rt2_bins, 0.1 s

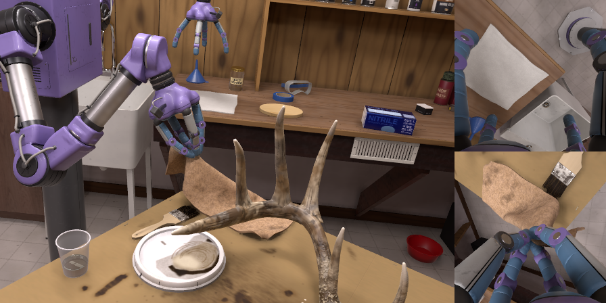R 555 -341 157, 46 -3 -88, -57 76 -33, 0, tips 0 -8 180, 12 -3 181, -3 12 181, -10 1 181. L 444 406 297, 0 0 -100, 0 -100 0, 195, tips 0 110 179, 110 0 179, 0 -110 179, -110 0 179. Camera 698 -1289 583, -5 91 -41, 99 10 9

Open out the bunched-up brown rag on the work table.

0 128 128 128 128 128 128 255 128 128 128 128 128 128 128 128 128 128 128 128 128 128 128 128 128 128 0 128 128 128 128 128 128 128 128 128 128 128 128
